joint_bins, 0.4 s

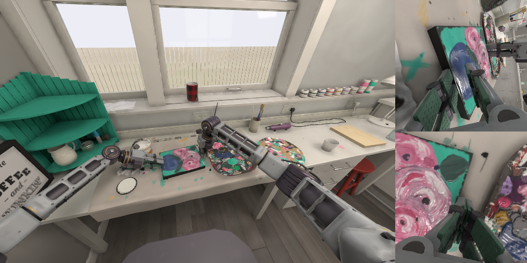R joints 54 28 -51 81 -124 89 28, 680 -144 29, 15 15 -98, 18 -98 -12, 0. L joints 46 44 -55 83 -67 56 -160, 643 108 40, 13 -85 -52, 8 -51 86, 26. Torso joints 255. Camera 113 -15 598, 81 -15 -57, -18 -98 0

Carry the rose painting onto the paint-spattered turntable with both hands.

133 129 129 134 130 136 133 0 133 131 129 136 126 129 139 56 128
